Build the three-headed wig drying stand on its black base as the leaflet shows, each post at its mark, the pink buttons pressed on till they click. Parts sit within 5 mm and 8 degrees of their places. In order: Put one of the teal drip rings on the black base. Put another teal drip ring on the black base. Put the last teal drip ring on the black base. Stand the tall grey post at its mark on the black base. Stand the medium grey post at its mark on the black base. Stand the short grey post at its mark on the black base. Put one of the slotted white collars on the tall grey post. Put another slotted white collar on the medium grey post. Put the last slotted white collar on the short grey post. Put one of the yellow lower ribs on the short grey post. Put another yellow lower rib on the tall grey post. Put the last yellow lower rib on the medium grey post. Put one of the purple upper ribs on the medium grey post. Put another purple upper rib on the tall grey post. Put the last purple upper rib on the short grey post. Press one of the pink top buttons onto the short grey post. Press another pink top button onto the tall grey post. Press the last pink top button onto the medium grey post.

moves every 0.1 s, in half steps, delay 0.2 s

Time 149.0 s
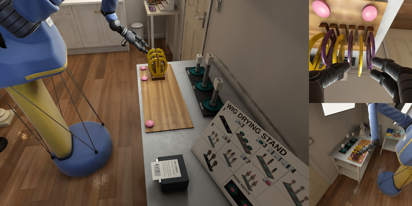C544 R483645549570571512487497599045t500466676i515533678m485533678e470496497

hold
hold
R497498499502500499500t500504500i500496500m500495500
Rt500511500i500488500m500488500
R498498501500500500500t500511500m500488500
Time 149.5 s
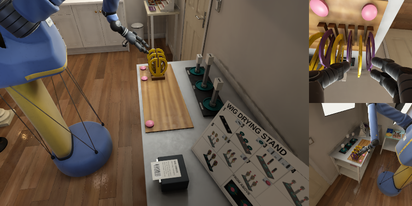C544 R484646550570571512486497599045t500466676i515533678m485533678e471497496

Ri500493500m500493500
Rt500507498i500495499m500494498
Rt500502500i500497500m500496500
Rt500506498i500495498m500494498
Rt500514495i500488496m500488496
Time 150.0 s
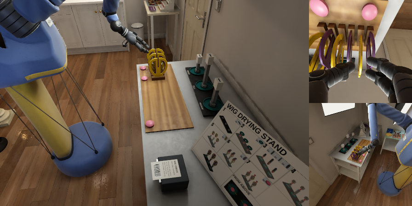C544 R484646550570571512486496599022t500478676i515522678m485521678e471497496

Rt500501500i500498500m500498500
Rt500507498i500494499m500494499
Rt500492504i500505503m500506503
hold
R499498503
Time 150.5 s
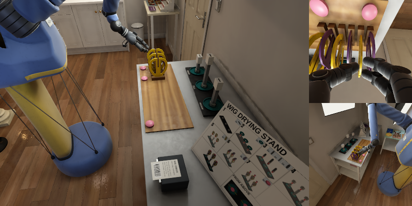C544 R484646550570571512486496599006t500486674i515514676m485513676e471497496

R509508503
R522520503
R524524503
R518516505502500499500
R508506504
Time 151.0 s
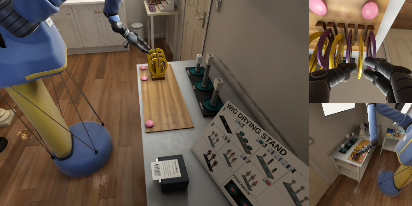C544 R486647550570571512487496599015t500480677i515518678m485518678e473500495

hold
hold
hold
hold
Rt500505500i500495500m500495500
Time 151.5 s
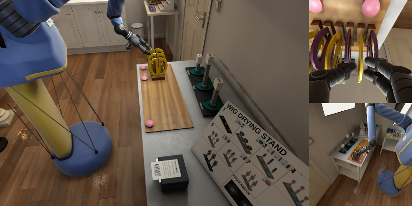C544 R490651550570570513487496599016t500480677i515518678m485518678e474502494

hold
Rt500505500i500495500m500495500
Rt500505500i500495500m500494500
Rt500505500i500495500m500495500
Rt500505500i500495500m500494500
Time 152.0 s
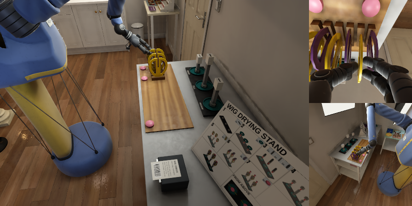C544 R490651550570570513487496599007t500485677i515514678m485514678e474502494

Rt500505498i500496498m500496498
Rt500515492i500488494m500488494
R498496501t500524486i500481490m500481490
R498490501t500526485i500479490m500479489
R496482501t500526486e498486492
R494476502m500479490
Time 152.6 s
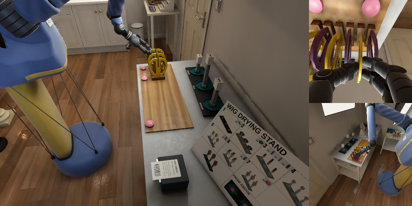C544 R490651550570570513487496599000t500488676i515510678m485510678e474502493

R494472502
R496470501
R498470501
R498474501
R498480501
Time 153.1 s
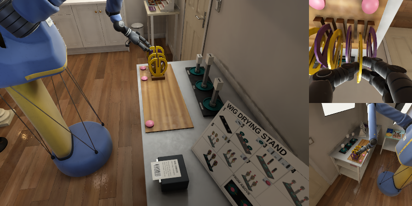C544 R489645550570570513487496599000t500489676i515510678m485510678e473497492

hold
hold
hold
hold
R496480501
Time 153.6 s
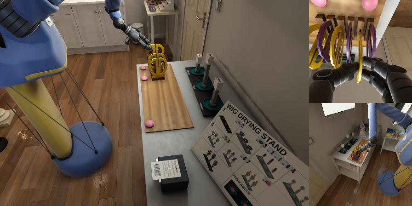C544 R490642550570570513487496599000t500489676i515510678m485510678e472494490

R496462501e492472482
R496442501e486458471
R496428499e483450461
R491414499e477440455
R480408498498500501500e471434457
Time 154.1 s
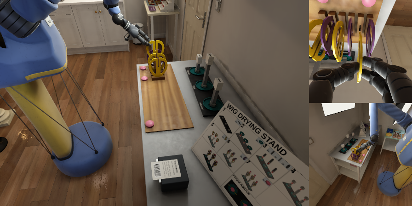C544 R489633550570570513487496599000t500489676i515510678m485510678e470489487

R450420495495500504500e462436479
R420436494490500507500e456442500
R410442489483496514500e458444486
R424438478477492520500e464442455
R469442462478490524500e480448406
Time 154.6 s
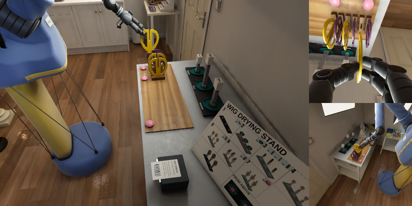C544 R477613549567574510486500599000t500489676i515510678m485510678e460471480

R515450449480486528500e503472367
R555464449483482531500e527504344
R579476460487480532500
R593488470491476530500
R597496475495470529500e540554376
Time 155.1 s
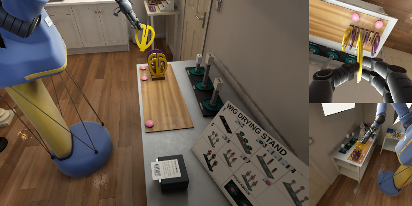C544 R475601538550586503473512596000t500489676i515510678m485510678e456460454

R599500474501466529500e534558384
R602502471507464527500e535570386
R604504471511460522500e541588392
R607508472516458518500e547610399
R608508478521456514500e539604412
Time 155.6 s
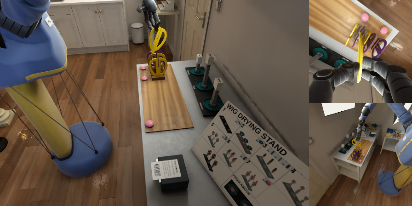C544 R504601530520597513442501582000t500489676i515510678m485510678e465474422

R607510480526456510500e524582431
R603506481528456503500
R600504484531454498500
R601506488535454491500
R603512488537456486500e525588467
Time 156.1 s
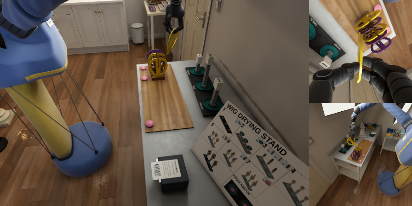C544 R533604524499593537416479549000t500489676i515510678m485510678e473496402

R603514488538458481500e526588475
R600514491539460477500
R596510496534466474500
R498496507502498499500
hold
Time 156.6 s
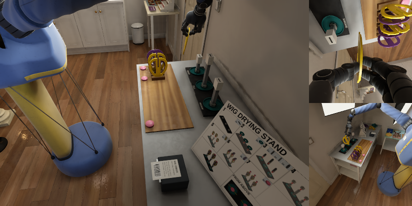C544 R555606522491580559403480512000t500489676i515510678m485510678e479514397

hold
hold
R497496503
hold
R497502503503498497500
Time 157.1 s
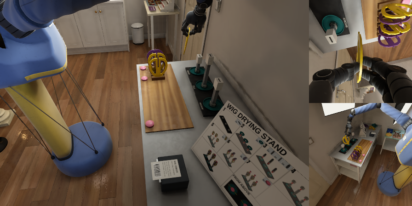C544 R556606522491580559403480511000t500489676i515510678m485510678e479514396

R497508503506494494500
R500512500510488492500
R504508501513484489500
R513508502517484488500
R524508503517484488500
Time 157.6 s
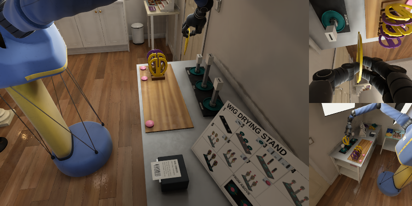C544 R556609522490577563401484504000t500489676i515510678m485510678e479517394

R532510502515486489500
R539508504511488490500
R543508503
R549504503
R549502503
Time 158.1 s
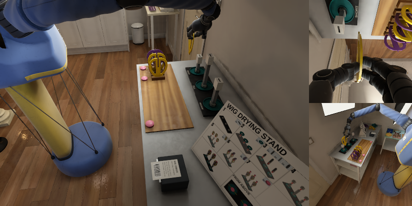C544 R565612523488570571401494489000t500489676i515510678m485510678e481523395

R549500503
R543498503
R536498501
R527498500
R520496498
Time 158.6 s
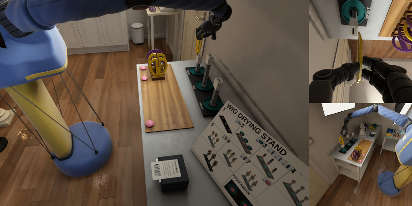C544 R578613523488569571401494489000t500489676i515510678m485510678e485526405

R510496499
hold
hold
hold
hold
hold
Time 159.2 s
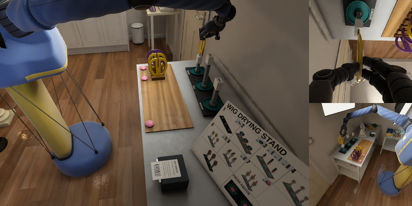C544 R583613523488570571401494489000t500489676i515510678m485510678e487527410

R497496503
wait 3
R497500499502500499500
R497506497
R497508497
R496506499
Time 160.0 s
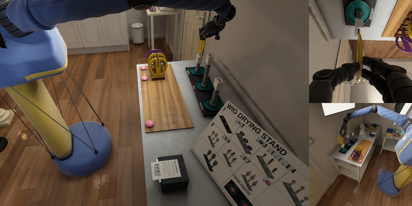C544 R583613523488569571401494489000t500489676i515510678m485510678e487528409

R496506501
R496504501
R496502501
hold
R496496501
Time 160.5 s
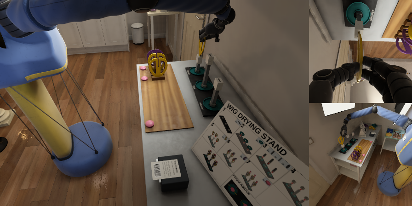C544 R583616522488569571401494489000t500489676i515510678m485510678e487529409

hold
R496496501
R498506501
R497514499
R497514499500502500500
R497510499
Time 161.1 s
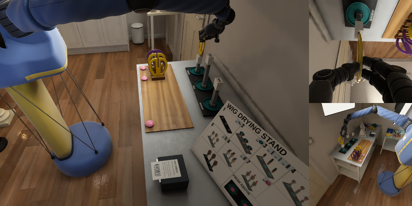C544 R583617522488569571401494489000t500489676i515510678m485510678e487530409

R496508499
R496506499
hold
hold
Rt500519490i500484492m500484492
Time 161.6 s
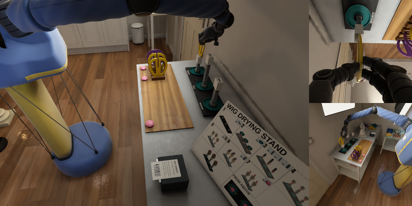C544 R583621522489569572401494490000t500489676i515510678m485510678e487532408

Rt500507497i500494498m500494498
R497496503t500499500i500501500m500501500
Rt500498500i500502500m500502500
R496494501t500497500i500503500m500503500
Rt500496500i500504500m500504500
Rt500493500i500506500m500507500
R498494501t500495500m500505500
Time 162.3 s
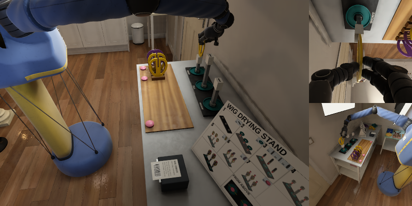C544 R583621522489569572401494490004t500486676i515513678m485512678e487532408

R499490492
R500486479
R503476463
R501468458
R467474471e486480469
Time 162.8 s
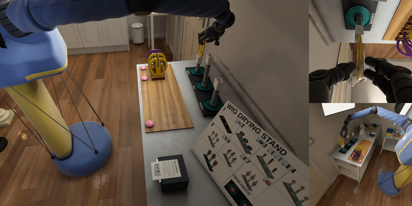C544 R583620519489569571401494490016t500480676i515518678m485518678e487531407

R425492491e479484448
R400500503
R392506510496500501500
R390510517485504505500
R394512524471508509500
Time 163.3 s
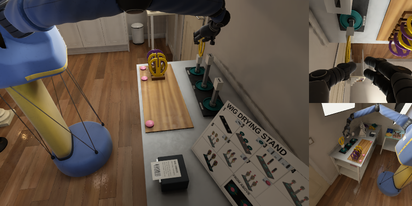C544 R571616513489569572401495490016t500480676i515518678m485518678e481526393

R404508527458516514500e502456533
R411506524449524512500e511450560
R416506521446530507500
R420506520446532501500
R421508517449536493500
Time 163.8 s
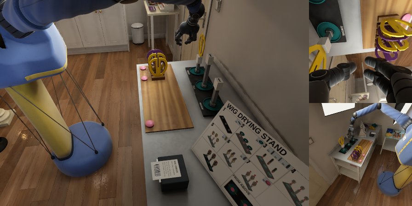C544 R545620518491585552401486506016t500480676i515518678m485518678e478517393

R421508517454540488500e506442597
R422512519460542481500e505450601
R425514520466544473500e504456610
R425516520474546466500e504464608
R422514519482546464500e503470613
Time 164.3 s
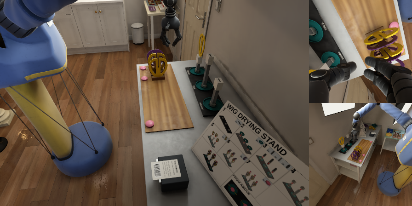C544 R525623521510599513410503543016t500480676i515519678m485518678e479501414

R422516519491544461500e502480611
R426518520501542458500e498482616
R432522516511538456500e490480619
R435522515520534458500e489488617
R439522513528530462500e495506602
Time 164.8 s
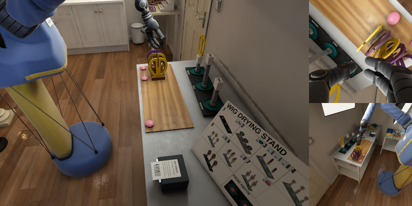C544 R507628525543590491441535573016t500480676i515519678m485518678e479493443

R443522512535526466500e497518595
R447526511539522471500e488512600
R449526510543518476500e485516602
R449530510543516482500e480518607
R451538512540512487500e471518619
